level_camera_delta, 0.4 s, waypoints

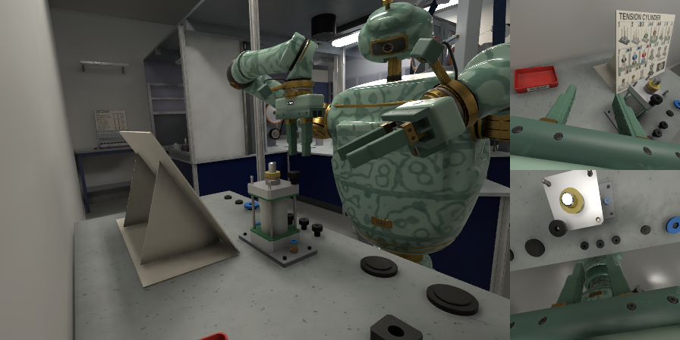R 100 72 624, 0 100 -1, -58 1 81, 33. L 136 54 385, -90 43 9, 10 0 99, 56. Base. Camera 1125, -1 18 98, 100 5 0

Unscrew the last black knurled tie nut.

R491491474500599499500 L500500500 B500500500
